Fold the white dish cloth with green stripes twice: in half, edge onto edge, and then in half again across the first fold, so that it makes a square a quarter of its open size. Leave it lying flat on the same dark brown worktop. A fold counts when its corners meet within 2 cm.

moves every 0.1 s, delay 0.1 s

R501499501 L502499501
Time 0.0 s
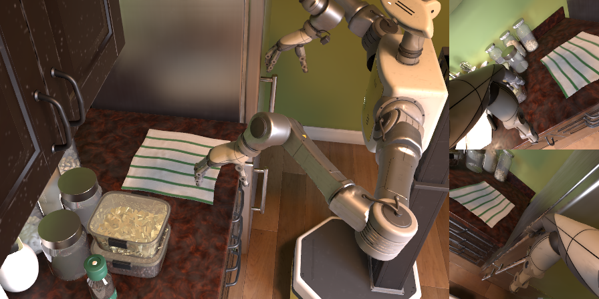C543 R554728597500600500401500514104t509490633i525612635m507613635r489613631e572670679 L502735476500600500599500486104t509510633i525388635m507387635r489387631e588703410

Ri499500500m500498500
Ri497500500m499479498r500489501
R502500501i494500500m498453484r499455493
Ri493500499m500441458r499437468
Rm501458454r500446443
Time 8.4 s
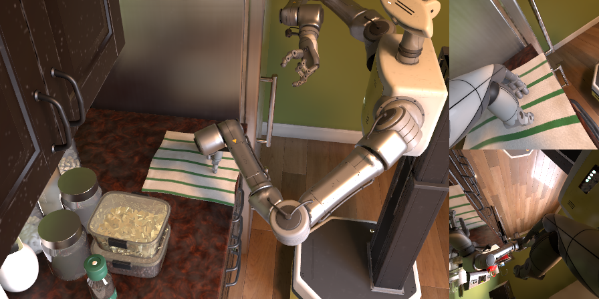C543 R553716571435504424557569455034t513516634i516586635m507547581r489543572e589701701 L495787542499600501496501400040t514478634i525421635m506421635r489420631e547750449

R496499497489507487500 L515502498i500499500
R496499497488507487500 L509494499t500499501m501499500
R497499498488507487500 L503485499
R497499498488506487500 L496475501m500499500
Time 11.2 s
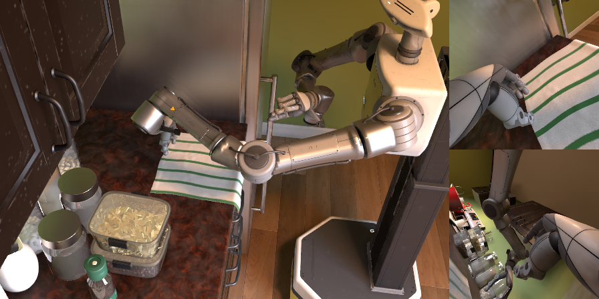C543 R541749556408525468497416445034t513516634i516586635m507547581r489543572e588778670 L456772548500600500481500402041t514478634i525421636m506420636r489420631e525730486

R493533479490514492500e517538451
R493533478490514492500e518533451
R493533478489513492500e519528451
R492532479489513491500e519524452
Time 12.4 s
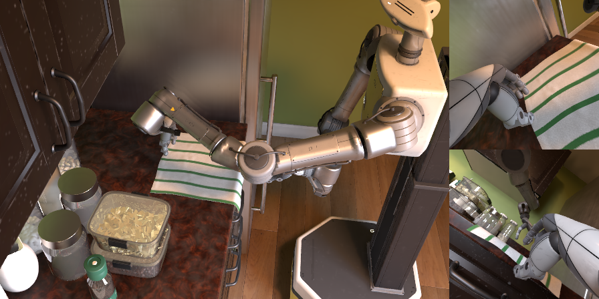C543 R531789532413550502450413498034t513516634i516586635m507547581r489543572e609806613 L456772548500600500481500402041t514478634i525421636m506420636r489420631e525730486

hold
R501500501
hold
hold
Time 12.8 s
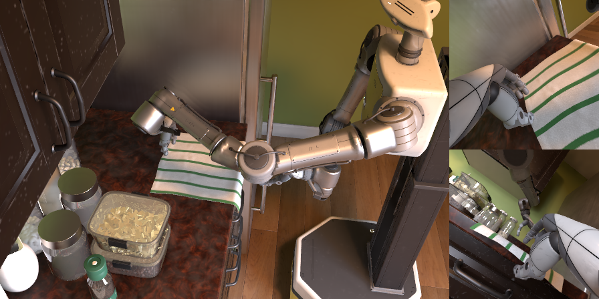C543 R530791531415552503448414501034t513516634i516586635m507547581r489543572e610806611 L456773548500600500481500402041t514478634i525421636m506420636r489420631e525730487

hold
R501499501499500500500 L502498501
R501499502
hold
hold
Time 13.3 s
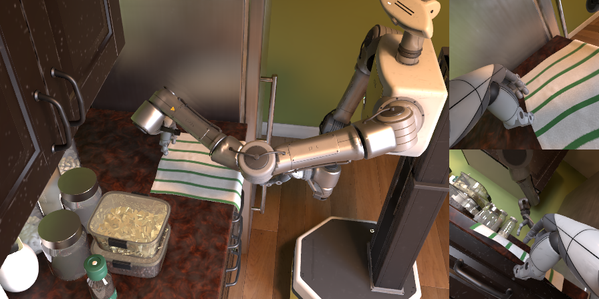C543 R530791531415552503448415502034t513516634i516586635m507547581r489543572e610806611 L456772548500600500481500402041t514478634i525421636m506420636r489420631e525730486

L502499501
hold
R498499501 L502501501
R493499502 L502506500
R487500504500499500500 L502513500
R482500505500498500500 L502519500
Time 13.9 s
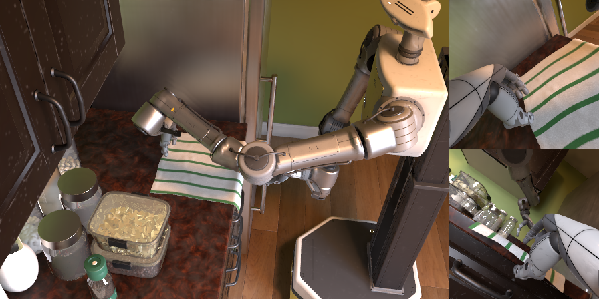C543 R529791531415552503448415502034t513516634i516586635m507547581r489543572e610806611 L456774548500600500481500402041t514478634i525421636m506420636r489420631e525730486

R480500505500497500500 L502521500e503507502
R482500505 L502520500
R485500504500498500500 L502516500
R488500504 L502513500
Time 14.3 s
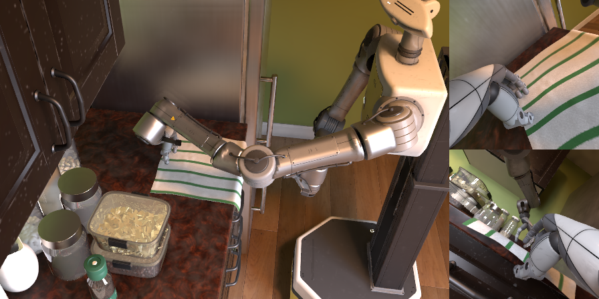C543 R520792533415552500448415500034t513516634i516586635m507547581r489543572e605804614 L456783547501600500481500402041t514478634i525421636m506420636r489420631e526734487

R490500504 L502510500
R493499503500499501500 L502507501
R496499502 L502504501
L502504501500499500500i500499500
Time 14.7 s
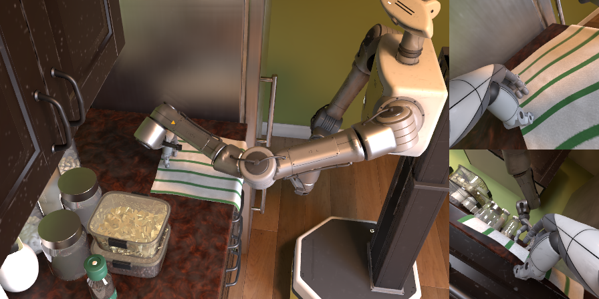C543 R515792534415552499448415499034t513516634i516586635m507547581r489543572e602803615 L456787547500600501481501402040t514478634i525422636m506421635r489420631e527736487

Lm501499500
Li500498500
Lt500500501
R501499501t500501500i500497500 Lt500498500i500503500m500503500r500504500
R502498501t501503500i500495500 Lt501496500i500504500m500504500r500505500
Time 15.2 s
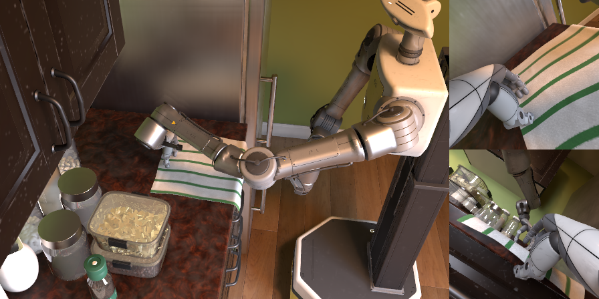C543 R515792534414552499448414499034t513516634i516586635m507547581r489543572e602803616 L456787547500600501482501402040t514478634i525422635m507421635r489420631e527736487

R502497500 Lt501495500i500505500m500505500r500505500
R502496500t501503500i500495500 L502504500i500505500m500505500r500505500
R502496501t501503500i500495500 Li500504500m500504500r500505500
R503497501i500495500e497499502 Lt501495500i500504500m500505500r500505500
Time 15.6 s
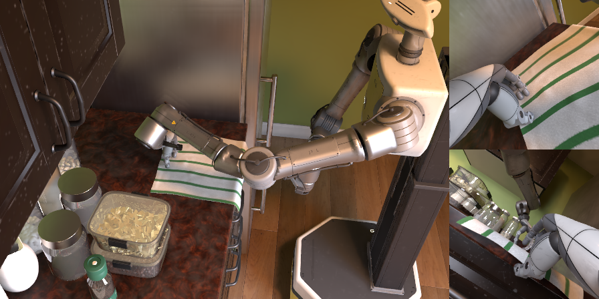C543 R516791534415552499448414499028t513519634i517580635m507547581r489543572e602803616 L456787547500600500482500402033t514477634i525427635m507427635r489427631e527736487

R503497501t501503500i500495500 Lt501495500i500505500m500505500r500505500
R502497501t501503500i500495500 L503504501t501494500m500505500r500505500
R502497501t500503500i499495500 Lt501493500i500505500m500505500r500505500
R502497501t500504501i499495500 Lt501493500i500505500m500505500r500505500
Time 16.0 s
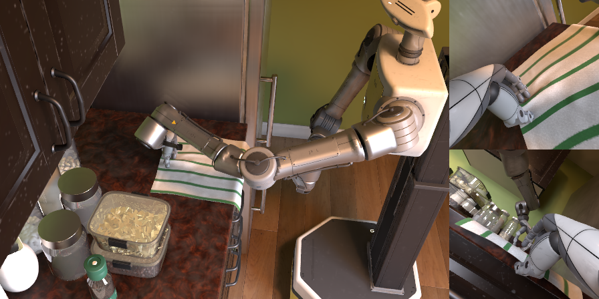C543 R516790534415552499448414499022t514523634i517574636m507547581r489543572e601803616 L456787547500600500482500402027t514475635i525432635m507433635r489433631e527736487

R503497501i500495500 Lt501492499i500505500m500505500r500505500
R503497501t501504500i501494500 Lt502491499i500505500m500505500r500505500
R502497501t501506500i501494500 Lt502490499i500505500m500505500r500505500
R502497501t501506500i500494500 Li500505500m500505500r500505500
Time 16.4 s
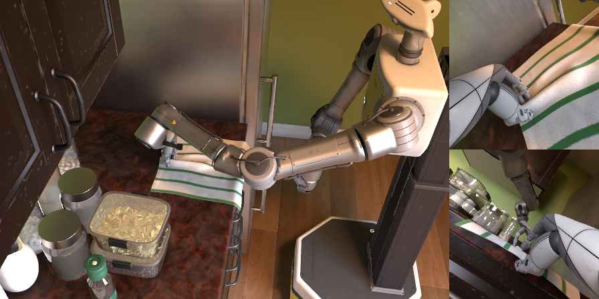C543 R517789534415552499448414499015t515527634i517568636m507547581r489543572e602803616 L456787547500600500482500402016t515471635i525438635m507439635r489439631e527736487

R502497501t501505500i500494500 Lt501494500i500505500m500505500r500505500
R502497500t501505500i500494500 Lt501494500i500505500m500505500r500505500
R502497500t501505500i501494500 Lt501493500i500505500m500505500r500505500
Rt501505500i501494500 Lt501492499i500505499m500505500r500504500
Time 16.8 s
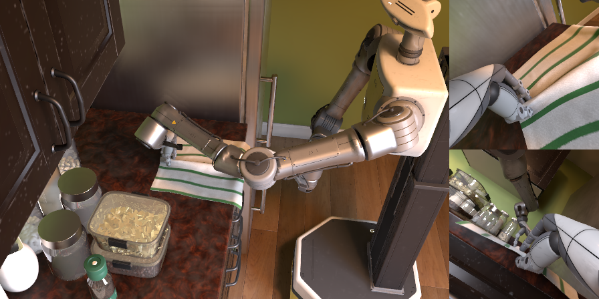C543 R518788534415552499448415499006t516532634i517562636m507547581r489543572e602803616 L456787547500600500482500402008t516467635i525443636m507444635r489444632e527736487

Rt501505500i501494499 Lt502491499i500505499
Rt501505500i501494499 L503505502t502490499
Rt501505500i501495499
Rt501505500 Lt502490499
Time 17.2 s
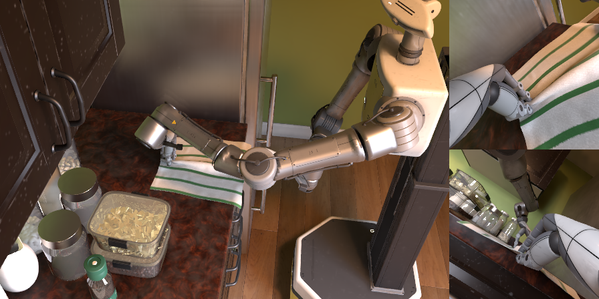C543 R518788534415552499448414499000t517539635i518555635m507547581r489543572e602803616 L456787547500600500482500402000t516464636i526448635m507448636r489448632e527736487

Rt501506500 Lt502488499
Rt501505499i500497499
Rt503523492i504479491m500500498r500500498 Lt502486498
Rt505539481i507464479m500500496r500500497 Lt503474491i497510496m499506497
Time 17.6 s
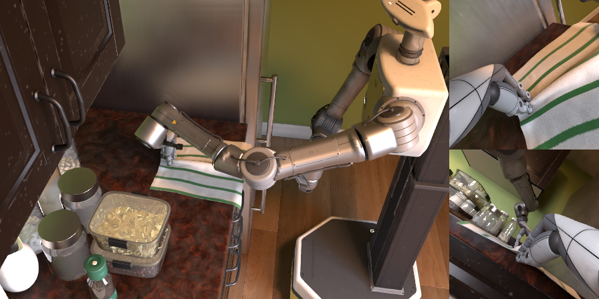C543 R518788534414552499448414499000t516539636i519555635m507547581r489543572e602803616 L456786547500600500482500402000t516463637i526448635m507448636r489448632e527736487

Rt507548472i510456469r500500497 Lt506458480i494518491m498511493
Rt507548472m500500497r500500497 Lt508447469i491525486m498516490
Rt507548472m500500497r500500497 Lt508448470m499515491
Rt507547473m500500497r500500497 Lt507451471m501512493
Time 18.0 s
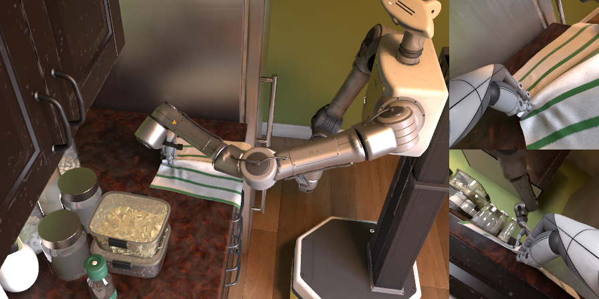C543 R518788534414552499448414499000t517540635i519554635m507547576r489543568e602803616 L456787547500600500482500402000t517457636i526447635m505450634r489449631e527736487

Rt507547473m500500497r500500497 Lt507452471
Rt507547473m500500497r500501497 Lt507452471
Rt507547473m500500497r500501497 Lt507452471
R500497501t507547473m500500497r500501497 L502503501t507452471
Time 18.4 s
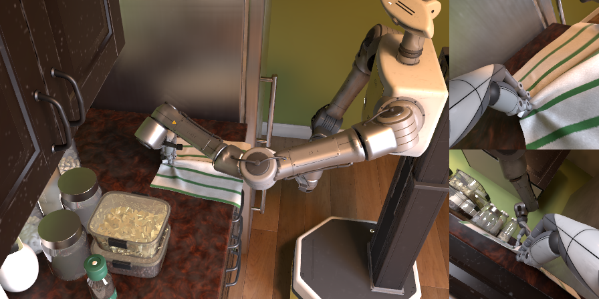C543 R518788534414552499448414499000t517540635i519554635m507547572r489544564e602803616 L456787547500600500482500402000t517457635i526447636m506449635r489449631e527736487

R500492501t507547473m500500497r500501497 L502498501t507452471
R500486500t507547473m500501497 L501490501t507452471
R499480498t507547473r500501499 L498481498t507452471
R496475495t507547473r500502499 L495474494500499501500t507452471
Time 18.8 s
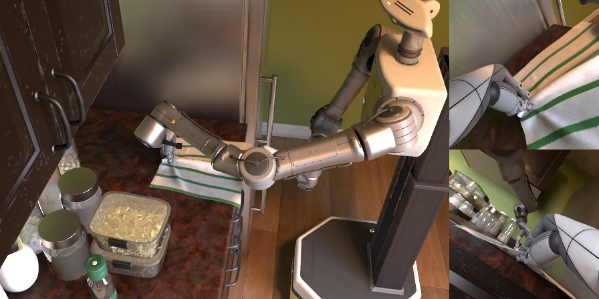C543 R517785534415552499448415499000t517540635i519554635m507548569r489545561e602803615 L456786547500600500482500402000t517457635i526446636m506449635r489449631e527736487

R492470491t507547473e477489489 L491471490500497503500t507452471
R488468487t507547473e461480490 L487469487501496504500t507452471
R484468484t507547473e454474490 L483470484501496504500t507452471
R482469482t507547473e454470488 L482471482500495504500t507452471
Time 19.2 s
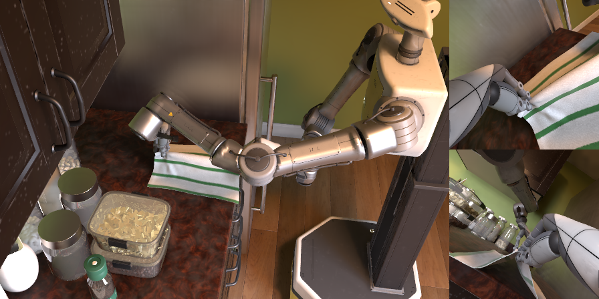C543 R513772529414552499448414499000t517540635i519554635m507548568r489547560e593799610 L450772542496600501486501401000t517457635i526446636m506449635r489449631e526730485

R482470481t507547473e455467488 L482472482500495504500t507452471
R483469481500500501500t507547473e457464488 L482470482500495504500t507452471
R483469481t507547473e459462487 L482471482500495504500t507452471
R483471482t507547473e464462488 L484472483500495504500t507452471
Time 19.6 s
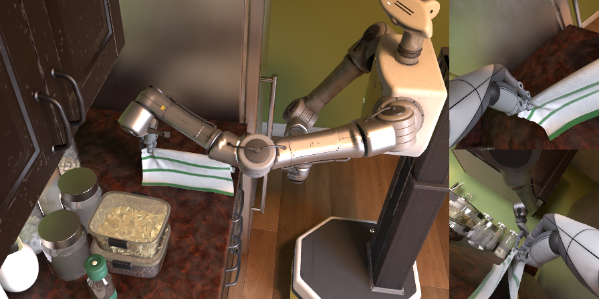C543 R505761522414551499449414499000t517540635i519554635m507548568r489547560e574785605 L443762535491600501492501400000t517457635i526446636m506449635r489449631e524721485

R485475485t507547473e471465490 L486476485500496504500t507452471
R489479488t507547473e478471492 L489480488500497504500t507452471
R493484491t507547473e485479494 L494486492500497503500t507452471
R501499502t507547473 L505502503500500500500t507452471
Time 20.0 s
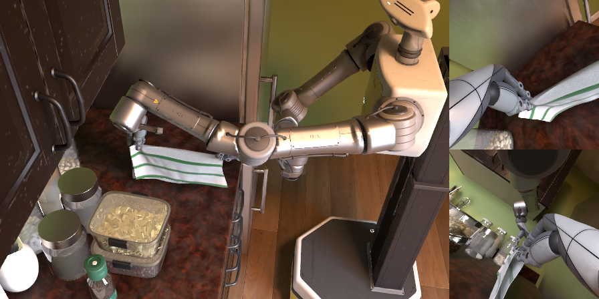C543 R499751515414551499449414499000t517541635i519554635m507548568r489547560e562771600 L435752528486599501498501400000t517457635i526446636m506449635r489449631e523712487

Rt507547473 Lt507452471
Rt507547473 Lt507452471
R502500501t507547473 Lt507452471
Rt507547473 Lt507452471
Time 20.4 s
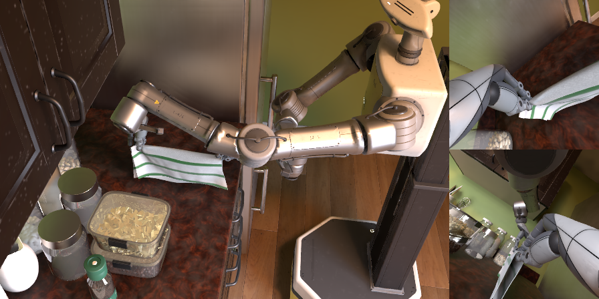C543 R499751515414551499449414499000t517541635i519554635m507548568r489547560e562771600 L436753528486599501498501400000t517457635i526446636m506449635r489449631e523713486

Rt507547473 Lt507452471
Rt507547473 Lt507452471
R501499501t507547473 Lt507452471
Rt507547473 Lt507452471
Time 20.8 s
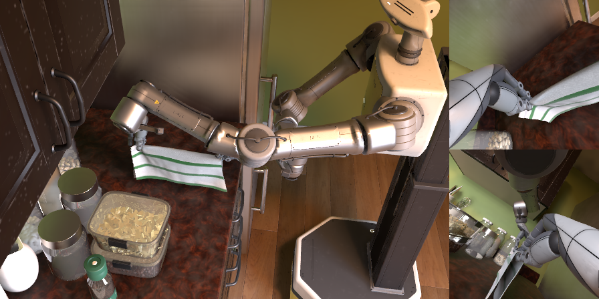C543 R499751515414551499449414499000t517541635i519554635m507548568r489547560e562772600 L436753528486599501498501400000t517457635i526446636m506449635r489449631e523714486

Rt507547473 Lt507452471
Rt507547473 Lt507452471
Rt507547473 Lt507452471
Rt507547473 Lt507452471
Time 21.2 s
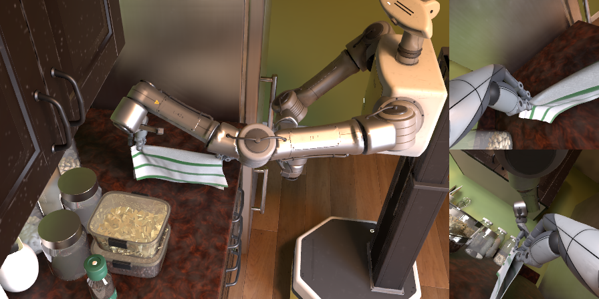C543 R499751515414551499449414499000t517541635i519554635m507548568r489547560e562772600 L436753528486599501498501400000t517457635i526446636m506449635r489449631e523714486

Rt507547473 Lt507452471
Rt507547473 Lt507452471
Rt507547473 Lt507452471
Rt507547473 Lt507452471
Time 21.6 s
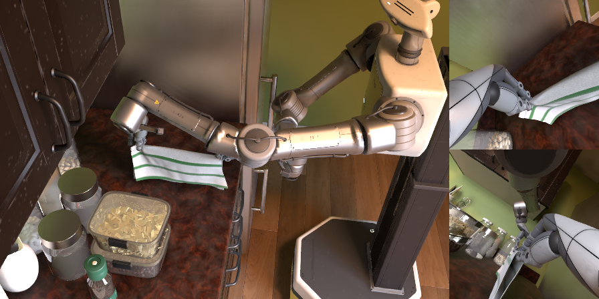C543 R499751515414551499449414499000t517541635i519554635m507548568r489547560e562772600 L436753528486599501498501400000t517457635i526446636m506449635r489449631e523714486

Rt507547473 Lt507452471
Rt507547473 Lt507452471
Rt507547473 Lt507452471
Rt507547473i510456469 Lt507452471
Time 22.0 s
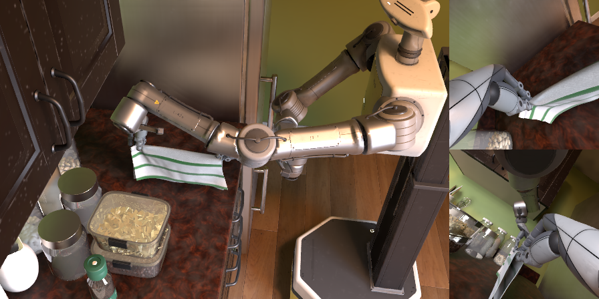C543 R499751515414551499449414499000t517541635i519554635m507548568r489547560e562772600 L436753528486599501498501400000t517457635i526446636m506449635r489449631e523714486

Rt507547473 Lt507452471
Rt507546473 Lt507452471
Rt506545473 Lt507452471
Rt506545473 Lt507452471
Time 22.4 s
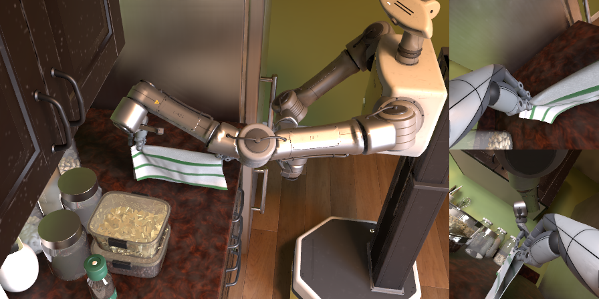C543 R499751515414551499449414499000t517542635i518555636m507548568r489547560e562772600 L436753528486599501498501400000t517457635i526446636m506449635r489449631e523714486

Rt506545473 Lt507452471
Rt506545473 Lt507452471
Rt506545473 Lt507452471
Rt506545473 Lt507452471
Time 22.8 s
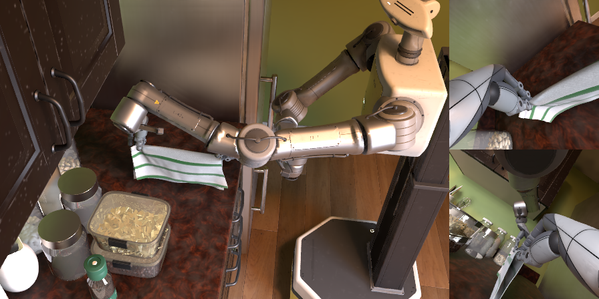C543 R499751515414551499449414499000t517542635i518555636m507548568r489547560e562772600 L436753528486599501498501400000t517457635i526446636m506449635r489449631e523714486

Rt506545473 Lt507452471
Rt506545473 Lt507452471
Rt506545473 Lt507452471
Rt506545473 Lt507452471
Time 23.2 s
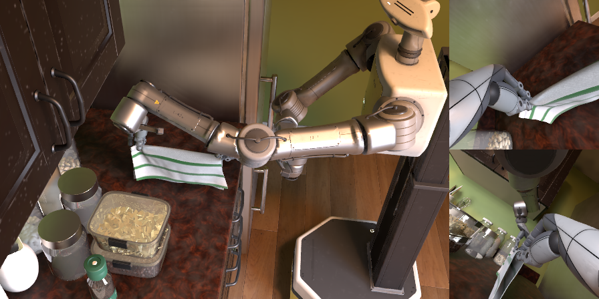C543 R499751515414551499449414499000t517542635i518555636m507548568r489547560e562772600 L436753528486599501498501400000t517457635i526446636m506449635r489449631e523714486

Rt506545473 Lt507452471
Rt506545474 Lt507452471
Rt506545474 Lt507452471
Rt506545473 Lt507452471
Rt506545473 Lt507452471
Rt506545473e504504497 Lt507452471
Rt506545473e514514493 Lt507452471
Rt506545473e522521489 Lt507452471
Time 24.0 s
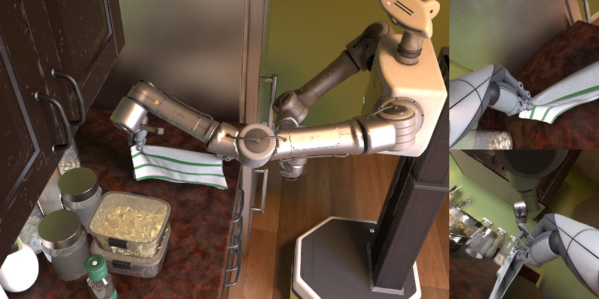C543 R499751515414551499449414499000t517542635i518555636m507548568r489547560e563772600 L436753528486599501498501400000t517457635i526446636m506449635r489449631e523714486

Rt506545474e525523487 Lt507452471
Rt506544474e521518489 Lt507452471
Rt507544474 Lt507452471
Rt507544474 Lt507452471
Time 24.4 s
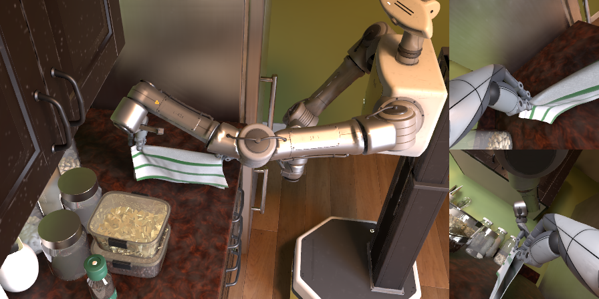C543 R499751515414552499448414499000t517543635i518556636m507548568r489547560e572781595 L436753528486599501498501400000t517457635i526446636m506449635r489449631e523714486

Rt507544474 Lt507452471
Rt507544474 Lt507452471
Rt507544474 Lt507452471
Rt507544474 Lt507452471
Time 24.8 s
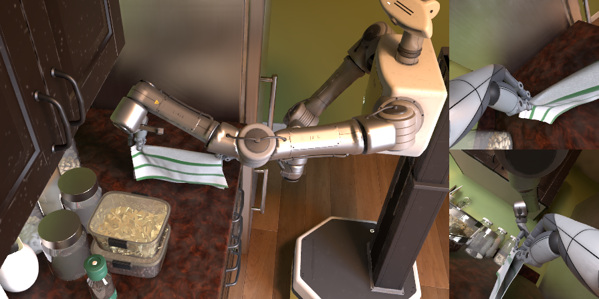C543 R499751515414551499449414499000t517543634i518556636m507548568r489547560e573782595 L436753528486599501498501400000t517457635i526446636m506449635r489449631e523714486

Rt507544474 Lt507452471
Rt507544474 Lt507452471
Rt507544474 Lt507452471
Rt507544474 Lt507452471
